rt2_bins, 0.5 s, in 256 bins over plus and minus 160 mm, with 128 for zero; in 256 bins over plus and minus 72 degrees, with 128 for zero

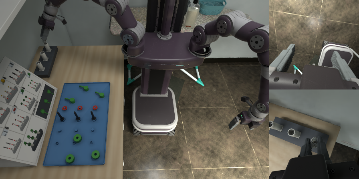R -61 -744 939, 30 -48 -83, -84 -54 1, 18. L 450 371 777, 0 0 -100, 0 -100 0, 94. Base. Camera 839 -182 1633, -59 0 -81, -1 100 1

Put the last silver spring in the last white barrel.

0 127 130 121 129 129 128 220 128 128 128 128 128 128 0 128 128 128
